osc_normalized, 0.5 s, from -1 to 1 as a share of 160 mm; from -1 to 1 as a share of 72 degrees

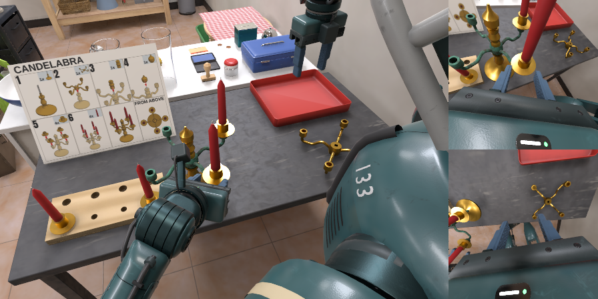R 389 -279 297, 0 0 -100, -34 -94 0, 60. L 365 74 194, 42 -70 -57, -86 -51 0, 46. Base. Camera 91 284 635, 52 -48 -71, -70 -72 -3

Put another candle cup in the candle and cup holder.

[0.000, 0.000, 0.000, 0.000, 0.000, 0.000, -0.09, 0.107, -0.177, -0.016, 0.001, 0.000, 0.005, 0.16, 0.000, 0.000, 0.000]
